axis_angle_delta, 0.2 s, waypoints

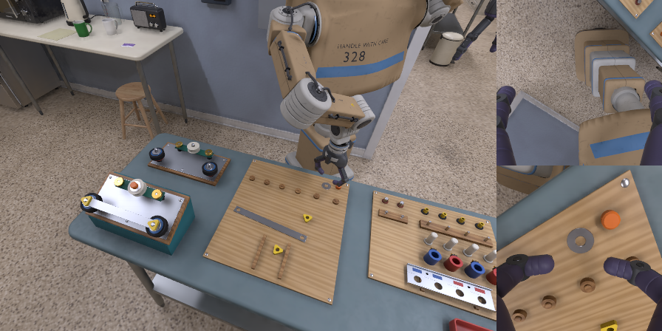R 258 -175 929, 0 0 -100, 97 26 0, 44, tips 0 -31 130, 0 30 130. L 282 202 1341, 0 0 -100, 0 -100 0, 126, tips 0 75 146, 0 -74 147. Base. Camera 753 -684 1653, -65 26 -71, 37 93 0

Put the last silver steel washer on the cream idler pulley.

right position: 0.0 0.3 -0.4; gripper: 4.5; index: 0.0 0.0 0.0
left position: 0.0 0.0 0.0; rotation: 0.94 -0.35 0.02 0.1
base: 0.0 0.0 0.0
